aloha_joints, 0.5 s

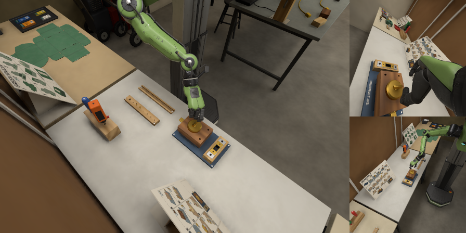R joints -35 60 108 -46 77, 356 -477 163, 9 -14 -99, 86 -49 15, 22, tips 17 21 107, 17 72 108, 6 43 74, -10 40 66. Torso joints 937. Base. Camera 589 -838 806, -38 39 -84, 70 71 1
[-0.615, 1.055, 1.891, -0.805, 1.340, 0.23, 0.017, 0.021, 0.107, 0.017, 0.072, 0.108, 0.006, 0.043, 0.074, -0.010, 0.040, 0.066, 0.937, 0.000, 0.000, 0.000]

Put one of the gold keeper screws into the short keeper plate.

[-0.609, 1.049, 1.888, -0.806, 1.332, 0.23, 0.017, 0.020, 0.107, 0.016, 0.072, 0.108, 0.006, 0.043, 0.074, -0.010, 0.041, 0.066, 0.937, -0.036, 0.000, -0.007]
